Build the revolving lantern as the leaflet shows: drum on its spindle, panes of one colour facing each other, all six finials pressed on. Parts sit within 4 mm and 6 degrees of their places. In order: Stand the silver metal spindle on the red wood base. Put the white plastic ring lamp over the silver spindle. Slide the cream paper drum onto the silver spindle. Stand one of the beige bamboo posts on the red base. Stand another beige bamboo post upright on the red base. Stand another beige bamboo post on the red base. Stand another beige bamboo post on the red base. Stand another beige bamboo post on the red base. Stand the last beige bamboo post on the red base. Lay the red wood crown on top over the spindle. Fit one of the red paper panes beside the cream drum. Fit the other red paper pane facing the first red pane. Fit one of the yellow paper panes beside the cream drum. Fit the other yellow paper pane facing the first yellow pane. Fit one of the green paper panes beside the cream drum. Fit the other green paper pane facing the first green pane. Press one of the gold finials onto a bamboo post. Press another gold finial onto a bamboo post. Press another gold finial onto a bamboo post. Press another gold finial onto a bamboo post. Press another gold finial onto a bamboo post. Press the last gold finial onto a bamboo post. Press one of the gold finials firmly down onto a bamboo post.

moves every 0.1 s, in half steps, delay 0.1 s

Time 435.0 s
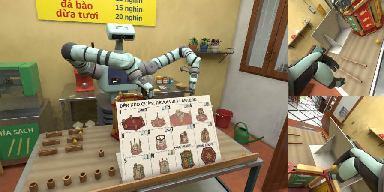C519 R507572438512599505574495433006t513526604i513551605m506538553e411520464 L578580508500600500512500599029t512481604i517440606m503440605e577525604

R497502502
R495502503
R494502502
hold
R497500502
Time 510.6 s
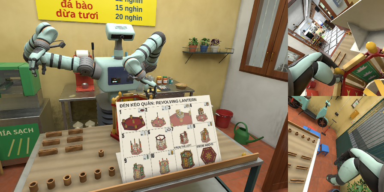C519 R382544440500600500478500402020t512517604i513562605m506536562e336533506 L511576463506600501400506500004t513473604i514449606m506462553e521503520

L502496503
L501496504t502488497i501512496
L501494504
hold
L502494503
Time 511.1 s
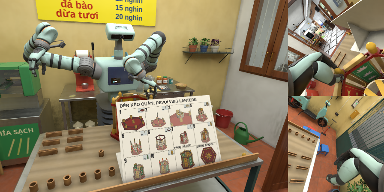C519 R383544440500600500478500402020t512517604i513562605m506536562e336533506 L512576463506600501400506500005t514473605i513449606m506462553e521502521

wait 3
Lt500489496
hold
hold
L500496503
hold
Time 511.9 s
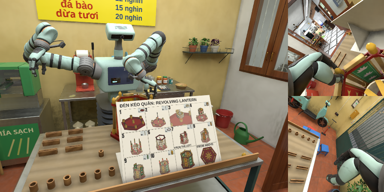C519 R383544440500600500478500402020t512517604i513562605m506536562e336533506 L512575463506600501400506500005t514473604i513449606m506462553e521502521

L501494504
hold
L502494503
hold
hold
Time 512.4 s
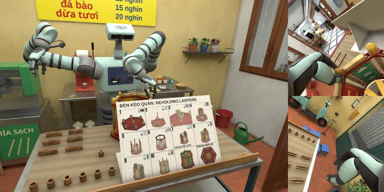C519 R383544440500600500478500402020t512517604i513562605m506536562e336533506 L512575463506600501400506500005t514473604i513449606m506462553e521502521

hold
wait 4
L501498504t499489497i502512496
L501502504
L501504504
L501504504
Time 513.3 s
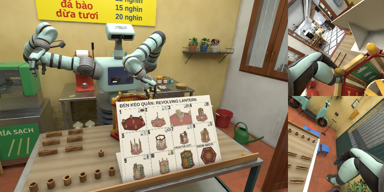C519 R383544440500600500478500402020t512517604i513562605m506536562e336533506 L511576463506600501400506500005t513473604i513449606m506462553e521502521

L501502504
hold
hold
Lt501491497i502509497
Lt500497499i500503499
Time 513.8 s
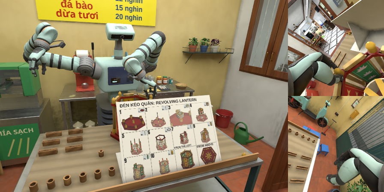C519 R382544440500600500478500402020t512517604i513562605m506536562e336533506 L511576463506600501400506500006t512473604i513448606m506462553e521502521

Lt500501500i500499500
Lt500501500
Lt500502500i500498500
Lt500503500i500498500
Lt500504500i499497500
Lt500504500
Lt501505501i500498500
Lt500506500i500497499m500502503
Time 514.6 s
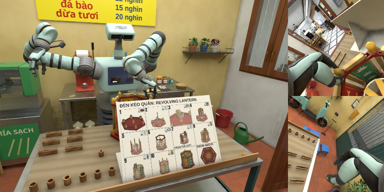C519 R383544440500600500478500402020t512517604i513562605m506536562e336533506 L511576463506600501400506500011t512477604i512444606m506462553e521502521

Lm500502504
Lt500506501i500499500m500502506
Li500499500m500500505
Lm500499505
Lt501504500m500500502
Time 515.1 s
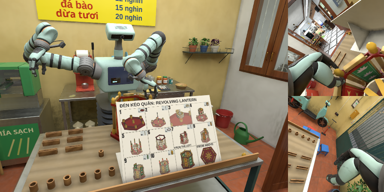C519 R383544440500600500478500402020t512517604i513562605m506536562e336533506 L511576463506600501400506500016t512481605i513442605m506464560e521502521

L501488502t501503500m500500502
L501474502t500499499m499500502
L500460503t500497500
L502448503i500499500m500499501
L512446504498502501500
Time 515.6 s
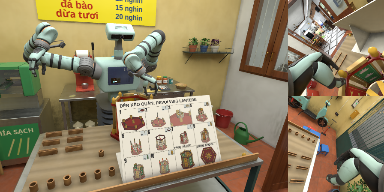C519 R382544440500600500478500402020t512517604i513562605m506536562e336533506 L512567463506600500400506501016t513481605i513441605m505464562e521499523

L525448504497504502500
L545462508492506503500
L562478512489508505500
L572484515489510505500t500501500
L576488517489510505500e584502539
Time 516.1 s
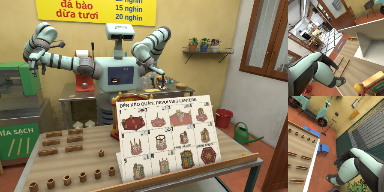C519 R383544440500600500478500402020t512517604i513562605m506536562e336533506 L526560465502600492400502508017t513481605i513440605m506463562e535494533

L578488516487510506500
L579490515487510506500i500499500
L578494516489510505500
L576496514489510505500
L576496514487510506500
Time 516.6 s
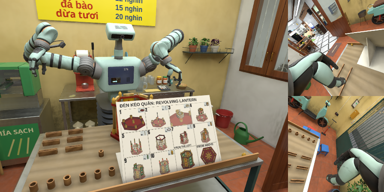C519 R383544440500600500478500402020t512517604i513562605m506536562e336533506 L546558469495598481401498517018t513482605i513440605m506463562e557499547

L576500514487508506500
L576500507487506506500
L575500498486504508500
L575504488484500509500
L578506482486500508500
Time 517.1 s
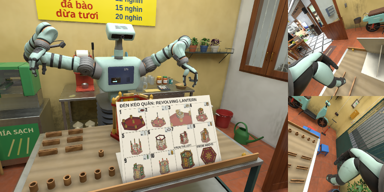C519 R383543440500600500478500402020t512517604i513562605m506536562e336533506 L566559469487594469403494522018t513482605i513439605m506463562e571508559

L576504483486500508500
L574502487484498509500
L572502488484500509500
L571504486484500509500
L564504487486498508500
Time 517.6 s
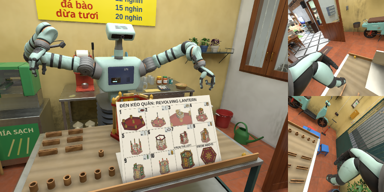C519 R383543440500600500478500402020t512517604i513562605m506536562e336533506 L587561464479588457403489524018t513482605i513439605m506463562e577517563

L551502486489498505500
L536500489491500504500
L524500495492500503500
L513498501
hold
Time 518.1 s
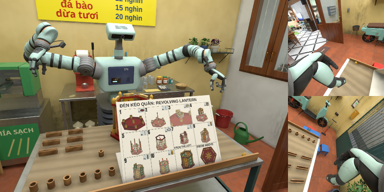C519 R383544440500600500478500402020t512517604i513562605m506536562e336533506 L597561461476584451404487524018t513482605i513439605m506463562e579520563

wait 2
L498498501
hold
L498498501
L497498502
hold
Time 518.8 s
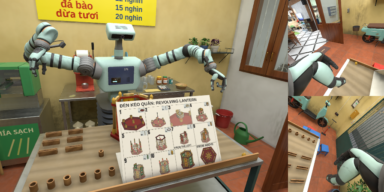C519 R383544440500600500478500402020t512517604i513562605m506536562e336533506 L597561461476584451404487524018t513482605i513439605m506463562e579520563

hold
hold
B503503500
B512512500
L504500499 B522521500
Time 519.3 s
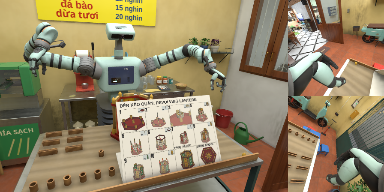C519 R384544440501600500478500402020t512517604i513562605m506536562e339533505 L597560460477584450404488524018t513482605i513439605m506463562e582520562

B525524500
B521521500
B512512500
hold
hold
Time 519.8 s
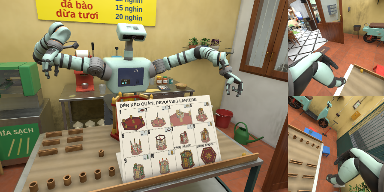C519 R399543434499600500478500402020t512517604i513562605m506536562e350533501 L612562454476583451404486524018t513482605i513439605m506463562e593520558

R472500512
hold
hold
hold
hold
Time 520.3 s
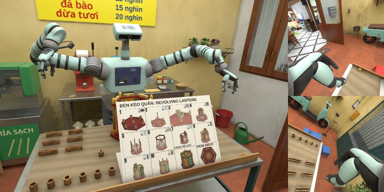C519 R397544434500600500478500402020t512517604i513562605m506536562e350532500 L611562455476584451404487524018t513482605i513439605m506463562e593520557

hold
hold
R492498506
R498504501 L498504501e504514495
R505516497e501506502 L503522498e510538493
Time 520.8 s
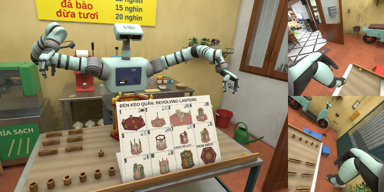C519 R396544435500600500478500402020t512517604i513562605m506536562e350533500 L610562455477584450404487524018t513482605i513439605m506463562e593521557

R505530497e502516506 L506536498e514556495
R504542499501500502500e502528506 L504544499501500502500e515564497
R501548502e501532509 L500550500e515568497
R497544502e503534508 L497544502e513562498
R498540504e503536505 L498538504e512558496
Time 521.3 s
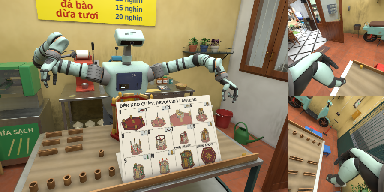C519 R397557434499600501478501402020t512517604i513562605m506536562e350540503 L611575454476584451404486524018t513482605i513439605m506463562e597538556

R500536503e505534504 L500536503e511558495
R500538503e506532505 L501540502e511558495
R500538503e506532508 L501540502e511556495
R500536503e507530507 L500534503e509554496
R500536503e510526510 L498534504e509554496
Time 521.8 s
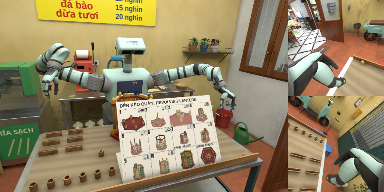C519 R397568434499600501478501402020t512517604i513562605m506536562e352550505 L611587454476584451404486524018t513482605i513439605m506463562e600554556

R498536504e512522516 L498536504e511556495
R498534504e515518521 L500534503e511558495
R499528506e520514525 L500526503e511556495
R499518506e524508527 L498516504e508552494
R497506507499500498500e522492528 L499502506499500498500e508534497
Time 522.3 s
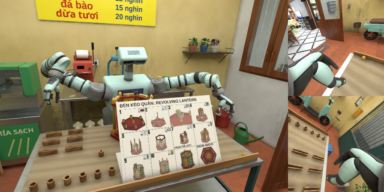C519 R397577434499600501478501402020t512517604i513562605m506536562e356554513 L610596455476584451404486524018t513482605i513439605m506463562e603569556

R497496507 L499494506
hold
R497500502
hold
L499502498
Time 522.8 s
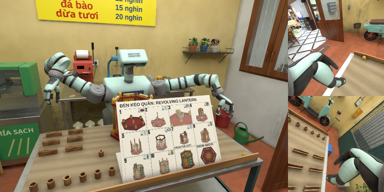C519 R397577435500600500478500402020t512517604i513562605m506536562e358553515 L610595455477584451404487524018t513482605i513439605m506463562e604570556

L500502493498498501500
L502502486498496501500
L503506480498492501500
L505508472497488500500
L507514461496484501500
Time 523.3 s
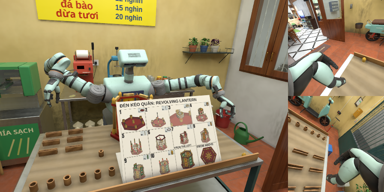C519 R397577435500600500478500402020t512517604i513562605m506536562e358553515 L611597450479583448403487518018t513482605i513439605m506463562e603571551

L510522451496480501500
L510522449496480501500
L510518449494480499500
L507518448494478499500
L506518447494478499500
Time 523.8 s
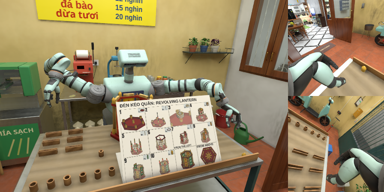C519 R397577435500600500478500402020t512517604i513562605m506536562e358553515 L615603435489581442401486500018t513482605i513439605m506463562e600575535

L503518446494482499500
L500522448494484499500
L498528452496488501500
L493532456497492500500
L492530461
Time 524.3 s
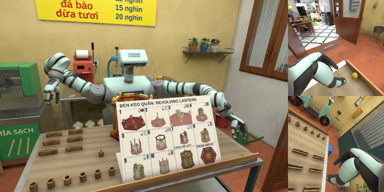C519 R397577434500600500478500402020t512517604i513562605m506536562e358553515 L615610420496579439402485487018t513482605i513439605m506463562e593580519

L494526467
L494520475
L496512481
L497506490
hold
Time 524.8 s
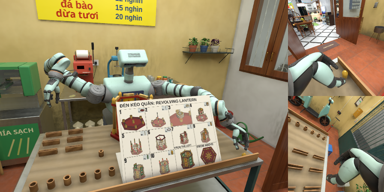C519 R397577434500600500478500402020t512517604i513562605m506536562e358553515 L614615413497579438402486487018t513482605i513439605m506463562e588583512

hold
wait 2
L502498503
L503496505
hold
hold
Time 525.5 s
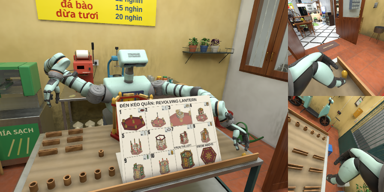C519 R397577434500600500478500402020t512517604i513562605m506536562e358553515 L615615413497579438402486487018t513482605i513439605m506463562e589583512

hold
L500500500
L500502497i500501500
L500504497
L500506497
L500506497t500499500
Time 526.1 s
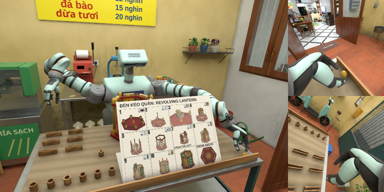C519 R397577434500600500478500402020t512517604i513562605m506536562e358553515 L615617412497579438402486487018t513482605i513440605m506463562e588584511

L500504497
L499506498
L500506500i500501500
L502506499
L502506496
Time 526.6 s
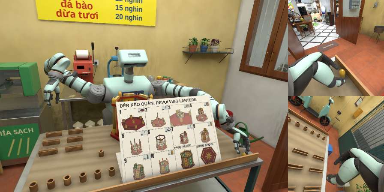C519 R397577434500600500478500402020t512517604i513562605m506536562e358553515 L615619411497579438402486487017t513481605i513441605m506463562e586586509

L501506494t500499500
L499506496
L499504498
hold
L500498503
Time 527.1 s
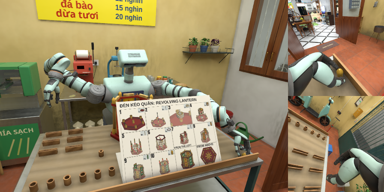C519 R397577434500600500478500402020t512517604i513562605m506536562e358553515 L615621409497579438402486487016t513480605i513441605m506463562e585587508

L500498503
hold
Lt500498500
Lt499493500i500506500
Lt500489500i501511500
Lt500496499i501504499m500500499
Lt501491498i501508498m500500497
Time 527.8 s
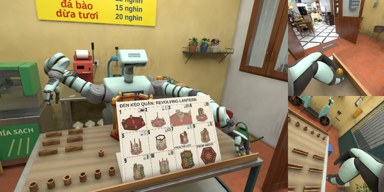C519 R397577434500600500478500402020t512517604i513562605m506536562e358553515 L615621409497579438402486487006t513474605i513447605m506463562e585587508

Lt501490497i501509497
Lm500500497
Lm500500497
hold
Lm500500497
hold
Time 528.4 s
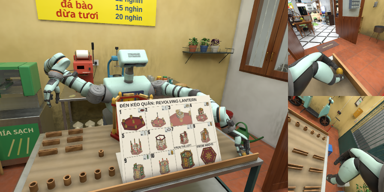C519 R397577434500600500478500402020t512517604i513562605m506536562e358553515 L615621409497579438402486487005t513472604i513448605m506463556e585587508

hold
L499486508t500491497m500500498
L499474513
L501462522
L500452532500502500500m500499498
L504446544500510500500e533470543
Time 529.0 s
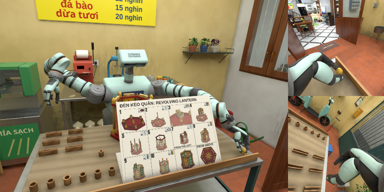C519 R397577434500600500478500402020t512517604i513562605m506536562e358553515 L615614413497579438402486488004t513472604i513448605m506463554e588583512

L510444556500516500500
L513446564501522502500
L515446566501526502500
L512450565500528500500
L505452565500530500500
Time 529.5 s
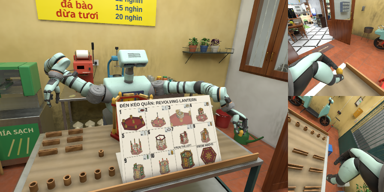C519 R397577435500600500478500402020t512517604i513562605m506536562e358553515 L617599431483579440401487511005t513472604i513447605m506462553e599576532

L490456561501530502500
L476460556501530502500
L467462550501532502500
L460462548501532502500
L458462547501532502500
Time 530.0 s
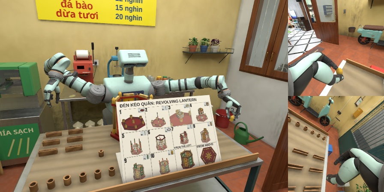C519 R397577435500600500478500402020t512517604i513562605m506536562e358553515 L610590444468579447408487536005t513472604i513448605m506462553e603573548

L458462547501532502500
L458460547501532502500
L458460547500532500500
L456460546500532500500
L454462542501532502500
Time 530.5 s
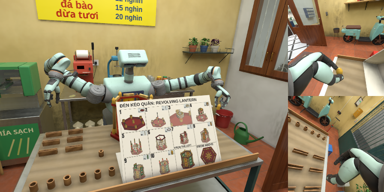C519 R397577435500600500478500402020t512517604i513562605m506536562e358553515 L596579458454579460424487563004t512472604i513448605m506462553e603569559

L447462540500532503500
L441464534500530503500
L435470529501528502500
L430474525501526502500
L424478524500526500500
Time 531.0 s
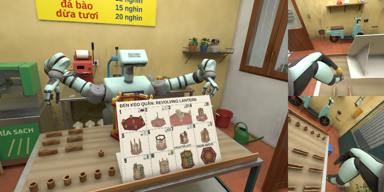C519 R397577435500600500478500402020t512517604i513562605m506536562e358553515 L580572466445579472441486579004t512472604i513448605m506462553e603567563

L424482524500524500500
L426482523501524502500
L425482522501524502500e498490487
L423482520501524502500
L422482521500524503500
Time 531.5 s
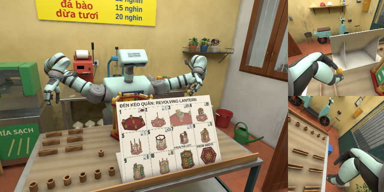C519 R397577435500600500478500402020t512517604i513562605m506536562e357552515 L559568471441579486460486591004t512472604i513448605m506462553e602565560

L422482521500524503500
L421478519500524500500
L421478519500524500500t501493498
L420478522501522502500
L420482522500520500500
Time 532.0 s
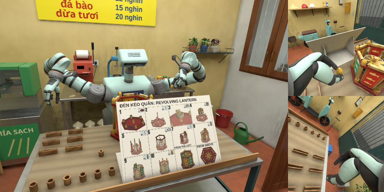C519 R397577434500600500478500402020t512517604i513562605m506536562e357552515 L535562477439579500483486597004t512472604i513448605m506462553e600562550

L422488518498520501500
L423494513500516503500
L423498508501512502500
L420504508500512500500
L417510507498512501500
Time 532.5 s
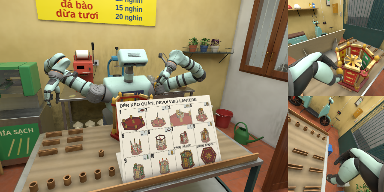C519 R397577434500600500478500402020t512517604i513562605m506536562e357552515 L512563479439579509496486599004t513472604i513448605m506462553e595558537

L417510507500512503500
L420510505501510502500
L438514502498506501500
L457520501498504501500
L473522500
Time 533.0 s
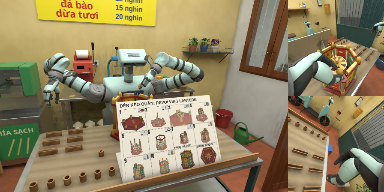C519 R396577434500600500478500402020t512517604i513562605m506536562e357552515 L495567479440579513503486599004t513472604i513448605m506462553e587555524

L483518500
L494510502
hold
hold
hold
hold
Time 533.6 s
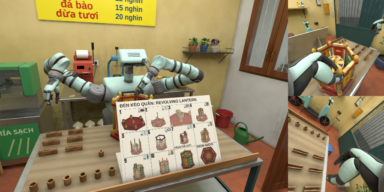C519 R396577434500600500478500402020t512517604i513562605m506536562e357552515 L493570479440579513503486599004t513472604i513448605m506462553e587556522

L502500503
L502502503499500498500
L505502504
L503502505499500498500
L502502503499500498500
L504502502499500498500
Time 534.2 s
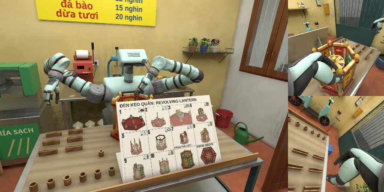C519 R397577434500600500478500402020t512517604i513562605m506536562e357552515 L494571479441580513503487599004t513472604i513448605m506462553e587556522

L504504502499500498500
L502504503
L502502503
L502502503
L501502504
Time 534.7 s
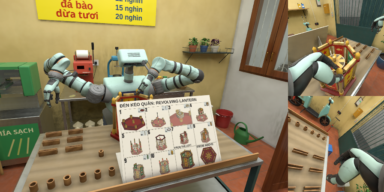C519 R397577434500600500478500402020t512517604i513562605m506536562e357552515 L494573479441580512503487599004t513472604i513448605m506462553e587557522

L501502504
L502502503
L502502503
hold
L500500503
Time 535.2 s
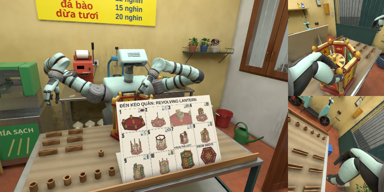C519 R397577434500600500478500402020t512517604i513562605m506536562e357552515 L494574479441580512503487599004t513472604i513448605m506462553e588557522

L500502503
L500502503
L502502503t502493498i501509497
L502504503
L501504504
